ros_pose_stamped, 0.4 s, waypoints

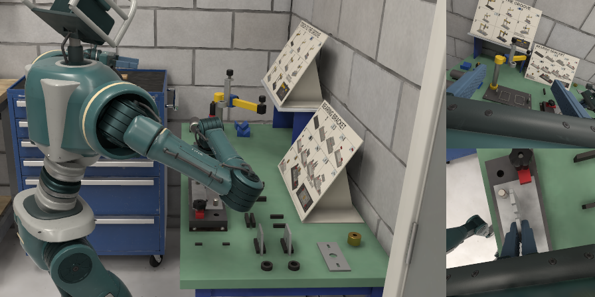R 397 -68 92, 22 36 -91, 86 -51 0, 6. L 386 400 357, 87 -48 -12, -47 -88 8, 110. Base. Camera -418 -1258 750, 55 75 -36, 82 -58 4
right_pose: {position: {x: 0.3966, y: -0.0681, z: 0.0924}, orientation: {x: -0.849, y: -0.483, z: -0.188, w: 0.104}}
right_gripper: {position: 0.0057}
left_pose: {position: {x: 0.3864, y: 0.3997, z: 0.3573}, orientation: {x: 0.733, y: -0.157, z: 0.634, w: 0.191}}
left_gripper: {position: 0.1100}
base: {forward: 0.0000, left: 0.0000, turn_left: 0.000}

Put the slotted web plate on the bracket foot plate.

right_pose: {position: {x: 0.3961, y: -0.0679, z: 0.0823}, orientation: {x: -0.849, y: -0.483, z: -0.188, w: 0.104}}
right_gripper: {position: 0.0001}
left_pose: {position: {x: 0.3862, y: 0.3997, z: 0.3573}, orientation: {x: 0.733, y: -0.157, z: 0.634, w: 0.191}}
base: {forward: 0.0000, left: -0.0001, turn_left: 0.000}
